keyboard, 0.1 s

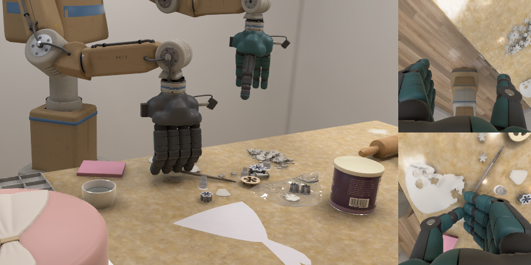R -47 420 1089, 1 100 0, 38 0 -92, 0, tips 0 -13 177, 43 8 182, 14 9 182, -14 8 182, -43 8 182. L 178 301 1503, 0 100 0, -21 0 -98, 156, tips 0 97 180, 43 -93 183, 14 -93 183, -14 -93 183, -43 -93 183. Camera 456, 2 30 95, 100 -6 0

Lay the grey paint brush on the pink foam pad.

R> r8
